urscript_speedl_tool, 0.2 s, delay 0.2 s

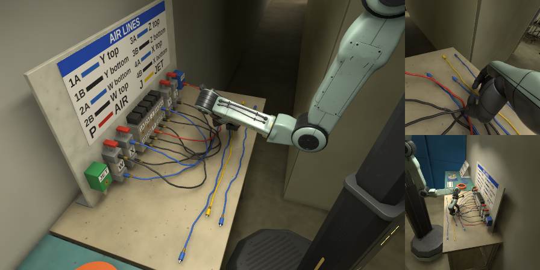R 95 700 874, -16 91 39, 97 7 23, 10, tips 22 36 128, 24 77 131, 8 53 89, -13 48 79. Base. Camera 762, 0 66 76, 100 0 0

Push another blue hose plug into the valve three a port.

speedl(in_tool([0.054, 0.083, 0.052, -0.27, 0.04, 0.42]), a=5)
rq_move(234)
set_thumb([0.000, 0.000, 0.000])
set_index([0.000, 0.000, 0.000])
set_middle([0.000, 0.000, 0.000])
set_ring([0.000, 0.000, 0.000])
set_base([0.000, 0.000, 0.00])
